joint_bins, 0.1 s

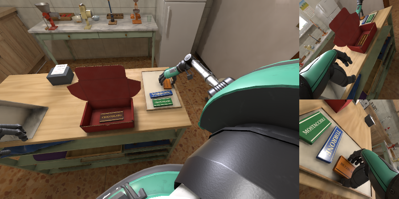R joints 33 46 -9 46 84 -72 -96, 507 -504 843, 17 -7 -98, 53 85 2, 61, tips 15 10 124, 21 85 126, 4 86 125, -13 86 121, -28 88 109. L joints 14 59 -10 111 90 -68 -41, 436 243 997, 6 -12 -99, -47 87 -14, 36, tips 15 -22 124, 24 -72 126, 6 -72 125, -10 -40 66, -21 -39 60. Torso joints 338. Base. Head -35 48. Camera 81 -43 1391, 52 -38 -76, -57 -82 2

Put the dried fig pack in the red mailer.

128 128 128 128 128 128 128 155 128 131 128 128 127 128 128 126 128 128 126 128 128 127 128 128 128 128 128 128 128 128 97 128 128 128 128 128 128 128 128 128 128 128 128 128 128 128 128 128 128 128 128 128
